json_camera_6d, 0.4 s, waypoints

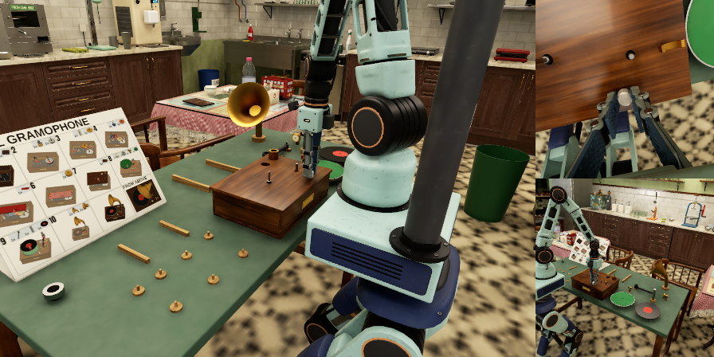R 122 -28 1032, -3 91 42, 53 -34 78, 20. Base. Camera 530, 3 -91 -42
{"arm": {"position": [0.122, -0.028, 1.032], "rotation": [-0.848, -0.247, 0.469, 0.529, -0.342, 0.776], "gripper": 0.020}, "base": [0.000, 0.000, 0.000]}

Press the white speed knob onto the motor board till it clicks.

{"arm": {"position": [0.121, -0.027, 1.033], "rotation": [-0.848, -0.247, 0.469, 0.529, -0.344, 0.776], "gripper": 0.000}, "base": [0.000, 0.000, 0.000]}
